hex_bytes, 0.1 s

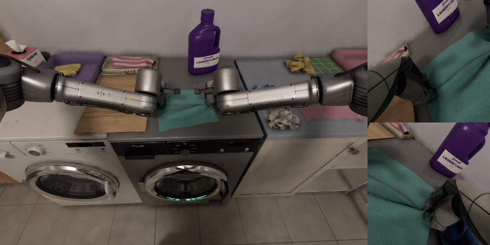R 111 532 570, 0 100 3, -3 -3 100, 0, tips 18 47 131, 24 61 134, 6 61 134, -12 59 131. L -93 529 561, 0 100 3, 3 3 -100, 0, tips 17 -45 135, 25 -54 136, 6 -54 135, -11 -54 132. Base. Head 0 49. Camera 547, 0 76 66, 100 0 0

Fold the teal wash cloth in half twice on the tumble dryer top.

800800800800800800FFF8008008008008008008017F47FB8008008007F98157E77DD7FF800FFF7FE7F280C7FE7F0805800800800800800800800800800800800
